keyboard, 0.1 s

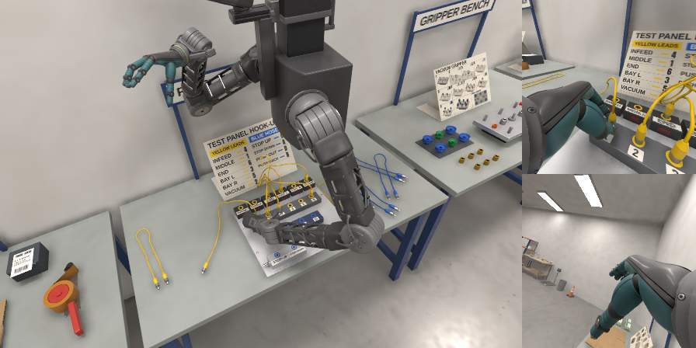R -324 373 751, -30 65 -70, -53 -72 -44, 96, tips 15 -12 123, 21 106 124, 4 106 125, -13 107 122. L -112 1044 852, 8 77 64, 93 17 -33, 1, tips 18 -35 124, 16 -58 125, 7 -45 63, -10 -43 56. Base. Camera 1109, -6 68 73, 100 9 0

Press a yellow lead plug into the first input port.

L> f2 s1 x1 thumb -1 0 0 index 0 1 -1
